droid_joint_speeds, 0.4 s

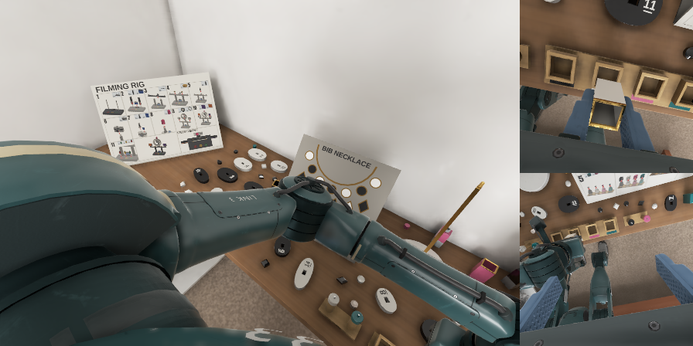R joints -21 137 35 116 -49 77 -137, 373 -242 413, 0 0 -100, 0 -100 0, 110. L joints 62 -5 -91 81 62 -88 87, 355 -115 93, 0 1 -100, 0 -100 -1, 29. Torso joints 451. Base. Head 42 42. Camera 91 56 625, 55 50 -67, 67 -74 0

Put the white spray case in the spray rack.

[0.00, 0.00, 0.00, 0.00, 0.00, 0.00, 0.00, 0.00, -0.04, -0.01, -0.02, -0.07, -0.04, 0.05, -0.02, 1.00, 0.000, 0.000, 0.000, 0.000, 0.00, 0.00]
